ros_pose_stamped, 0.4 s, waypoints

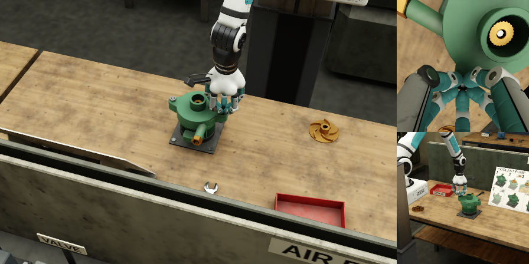R 529 -119 139, 0 0 -100, -91 42 0, 11, tips 0 -14 145, 13 -4 144, 7 11 144, -8 10 144, -13 -4 144. Base. Camera 1416 52 1090, -62 -17 -76, -27 96 1
pose: {position: {x: 0.5292, y: -0.1189, z: 0.1392}, orientation: {x: 0.538, y: -0.843, z: -0.002, w: 0.001}}
gripper: {position: 0.0107}
thumb: {thumb_x: 0.0000, thumb_y: -0.0141, thumb_z: 0.1450}
index: {index_x: 0.0127, index_y: -0.0040, index_z: 0.1441}
middle: {middle_x: 0.0069, middle_y: 0.0111, middle_z: 0.1440}
ring: {ring_x: -0.0080, ring_y: 0.0101, ring_z: 0.1440}
little: {little_x: -0.0132, little_y: -0.0043, little_z: 0.1442}
base: {forward: 0.0000, left: 0.0000, turn_left: 0.000}

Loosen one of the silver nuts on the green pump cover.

pose: {position: {x: 0.5286, y: -0.1196, z: 0.1359}, orientation: {x: 0.284, y: -0.959, z: -0.001, w: -0.002}}
gripper: {position: 0.0294}
thumb: {thumb_x: 0.0000, thumb_y: -0.0223, thumb_z: 0.1463}
index: {index_x: 0.0211, index_y: -0.0065, index_z: 0.1469}
middle: {middle_x: 0.0132, middle_y: 0.0183, middle_z: 0.1463}
ring: {ring_x: -0.0130, ring_y: 0.0185, ring_z: 0.1462}
little: {little_x: -0.0205, little_y: -0.0066, little_z: 0.1468}
base: {forward: 0.0000, left: -0.0001, turn_left: 0.000}
